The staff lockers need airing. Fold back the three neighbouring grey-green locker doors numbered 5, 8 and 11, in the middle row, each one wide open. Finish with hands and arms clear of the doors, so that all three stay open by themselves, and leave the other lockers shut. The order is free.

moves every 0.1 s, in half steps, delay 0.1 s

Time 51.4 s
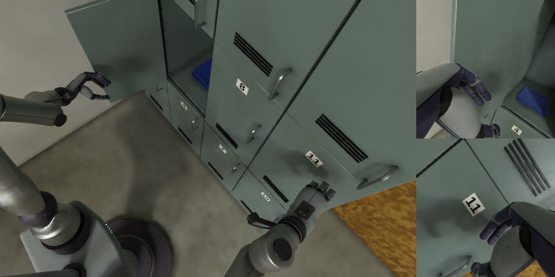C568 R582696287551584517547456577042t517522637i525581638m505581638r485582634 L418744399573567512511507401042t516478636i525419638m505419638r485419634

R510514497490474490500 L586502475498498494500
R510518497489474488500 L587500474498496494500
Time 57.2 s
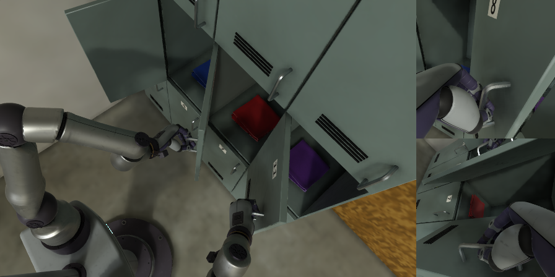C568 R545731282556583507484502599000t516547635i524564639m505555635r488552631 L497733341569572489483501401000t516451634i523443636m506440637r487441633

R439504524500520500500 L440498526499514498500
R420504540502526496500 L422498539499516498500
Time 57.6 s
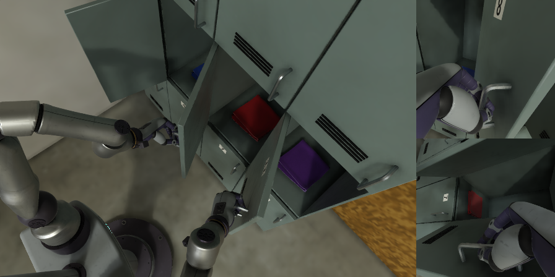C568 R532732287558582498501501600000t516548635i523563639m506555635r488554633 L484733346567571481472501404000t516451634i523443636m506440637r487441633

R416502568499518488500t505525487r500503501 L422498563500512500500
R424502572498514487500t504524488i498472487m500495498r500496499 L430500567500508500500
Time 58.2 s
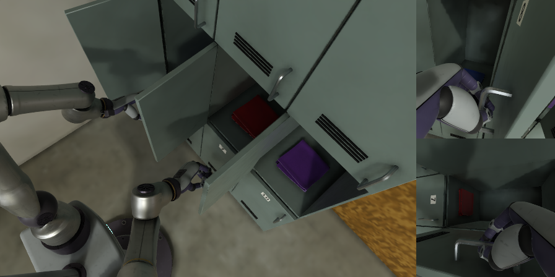C568 R509732309568572485522499598000t518551634i523562639m505555635r488555634 L461732368565572473461501408000t516451634i523443636m506442637r487439634

R467504553497504490500t501508497i499490496m500498499r500501500 L474502546501502502500t502491497i500506498m500502499r500502499
R474504539497502492500t500500499i500500499m500501500 L482502533t500501500i500500499m500499500r500500499
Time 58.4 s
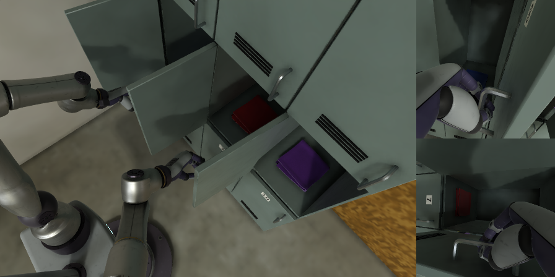C568 R505731316571568482525499597000t518551634i523563639m506555635r488554634 L457732375564572473460500408000t516450634i523443637m505442637r487439634

R484504522t500499500i500501500r500502500 L489502515t500501500i500499500r500500499
Rt500498500i500500499m500502500r500503500 Lt500501499m500499499r500500499
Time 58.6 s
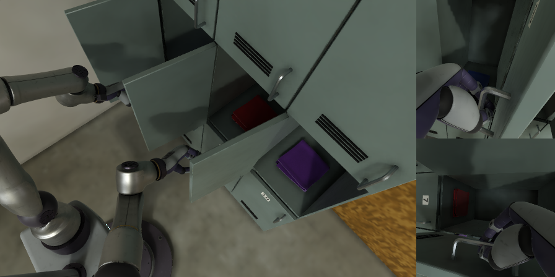C568 R503731320573565480527499596000t518551634i524565639m506556636r488555634 L455732379563572472459501409000t516451634i523441637m506441638r487437634

R495502503 L500502497r500501500
Li500501499
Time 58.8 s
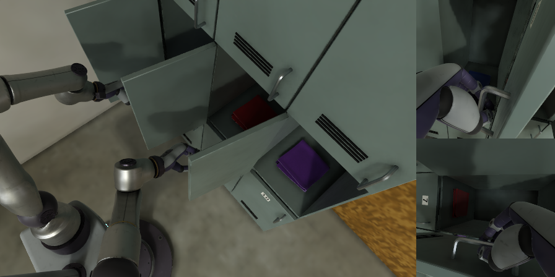C568 R502731321574565480527499596000t518549634i524568640m505557636r488557634 L454732380563572472459501409000t516453634i523440637m505439638r487436634

R497502502t500499500m500501500r500501500 Lt500501500i500500499m500501499r500500499
R496500505500498500500t499490501i500502499m500508501r499508499 L500500500t500509501i501492500m500492499r499493500
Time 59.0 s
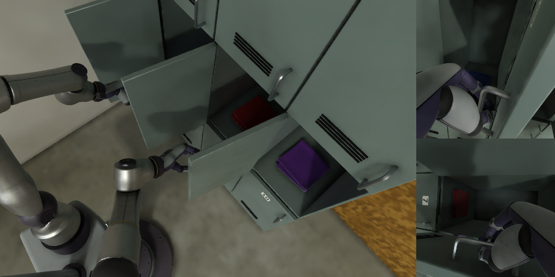C568 R502731321574565480527499596000t518549634i524568639m506558636r488558634 L454732380563572473460501409000t516453634i523441637m506438638r487436634

R494498509t499487502i500503498m500510501r499514500 L499498506t501511502i501491501m500490499r499492500
R492494513t499488502m500510501r499511500 L495492511t501510502i501492501m500491499
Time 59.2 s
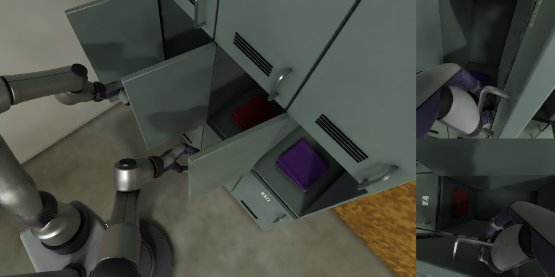C568 R502731321574565480526499596002t518546635i524569639m505561636r487560634 L454732380563572472460501409002t515455634i523438637m505436638r487434634

R488488514m500505501 L491486511t501506502m500497501r500498500
R476478515t500496501i500500501 L480474517502500499500t500504501m500500501
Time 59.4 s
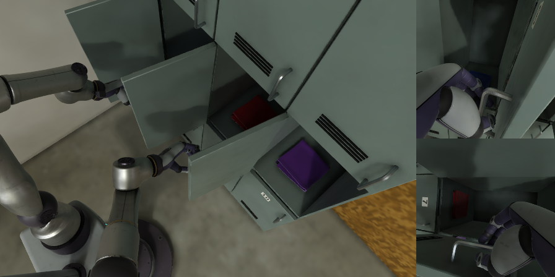C568 R501731323574565481526499597016t517537636i524571637m506568637r487570634 L454732381563572472460500409016t516463635i524432637m506429637r486429634

R462470515502498499500i500499501 L470464519r500501500
R440474509504494502500 L454468511500496497500i500499500m500501500
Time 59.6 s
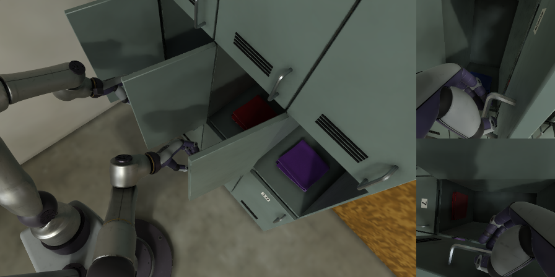C568 R499729324574565481526499597020t517534637i524571638m505570637r486571634 L452729382563572473459501409020t516466636i524431638m506428638r486428634

R422488497506490508500t500498500i500501500m500502500r500501500 L442484498500494500500t500503500i500497500m500499500r500498500
R406496489508486511500t500493500i501507500m500507500r499507500 L430490488498492501500t500508500i501492500m500493500r499492500
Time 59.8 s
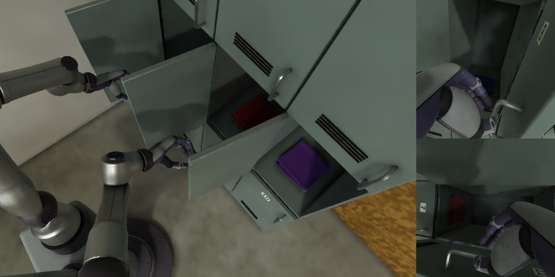C568 R493726325574565483524498597021t517533637i524570638m505570638r486571634 L447725384564572474461502408021t516467636i524430638m506429638r486429634

R402500487508484511500t500488500i501512500m500512500r499511500 L426490486498490501500t500513500i501487500m500487500r499489500
R413500489507486510500t500484500i501515500m500516500r499511500 L422492484500488503500t500517500i501484500m500484500r499485500
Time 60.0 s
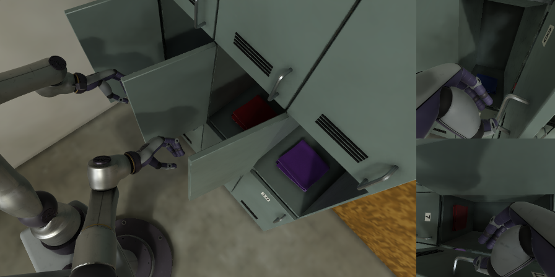C568 R482725324572569489519496598026t517531637i524573638m506573638r486574634 L440724383565572475463501407027t516470636i524427638m505427638r486426634

R434500491504488509500t500483500i502516500m500517500r499513500 L421492483499488506500t500518500i502483500m500483500r498483500
R465500493502494506500t500482500i502517500m500517500r499515500 L438494485499492506500t500518500i502483500m500483500r499484500
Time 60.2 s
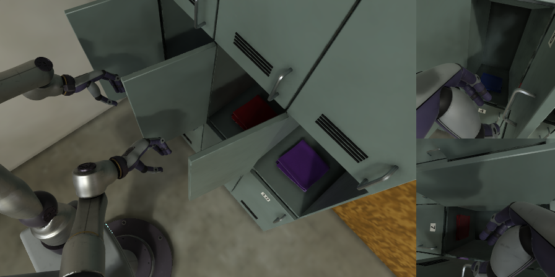C568 R472725323570571495513494599045t517521637i525582638m506583638r485582634 L431723381566572478468501405047t516480636i525417638m505416638r485417634

R488500497t500483500i502516500m500516500r498518500 L453496489500494503500t500516500i501485500m500485500r499484500
Rr499514500 L474498494
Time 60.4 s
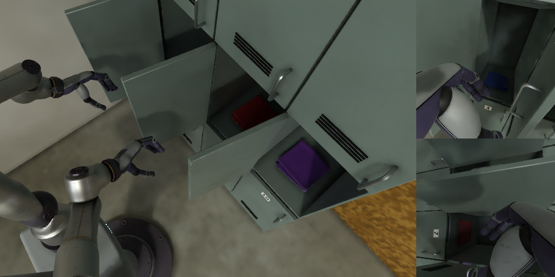C568 R468725322568573498511493599067t516510637i526593638m505594638r485591634 L424722379565573481471500404070t516491637i526405638m505405638r484405634

hold
hold
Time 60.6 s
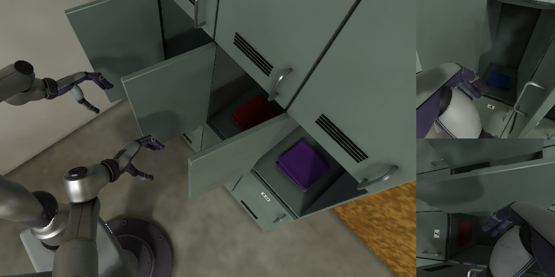C568 R467725322568573498511493599086t516500637i527602638m506603638r484602634 L420722379565574482473500404086t516500637i527397638m505397638r484397634

L500500500m500499500
hold
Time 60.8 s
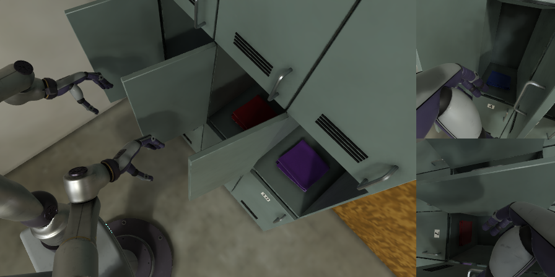C568 R467725322568573498511493599089t516499637i527603638m506604638r483604634 L420722379565574481473500404089t516502636i527396638m505396638r483395634

hold
hold
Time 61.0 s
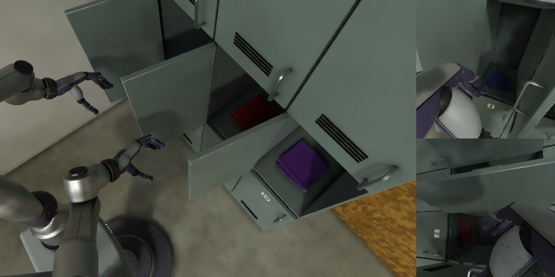C568 R467725322568573498511493599089t516499637i527604638m506604638r483604634 L420722379565574481473500404089t516502636i527396638m506396638r483395634

hold
hold
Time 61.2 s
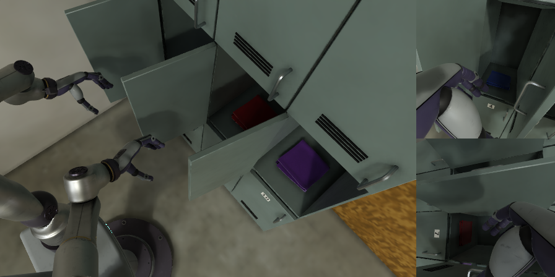C568 R467725322568573498511493599089t516499637i527604638m506604638r483604634 L420722379565574481473500404089t516502636i527396638m505395638r483395634

hold
hold
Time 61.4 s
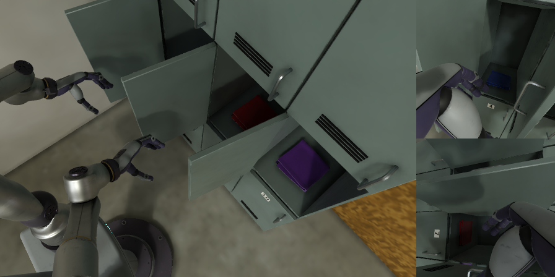C568 R467725322568573498511493599089t516499637i527604638m505604638r483604634 L420722379565574481473500404089t516502636i527396638m505395638r483395634

done
